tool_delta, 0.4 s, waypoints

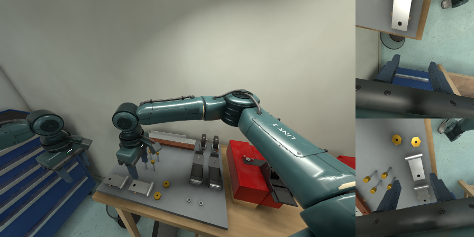R -134 367 274, 0 100 0, -25 0 -97, 58. L -364 387 273, 0 100 -1, -25 -1 -97, 58. Base. Head -15 31. Camera 525, 0 52 86, 100 0 0

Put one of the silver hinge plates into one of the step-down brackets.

R501500500 L501500499500500500500 B502505509
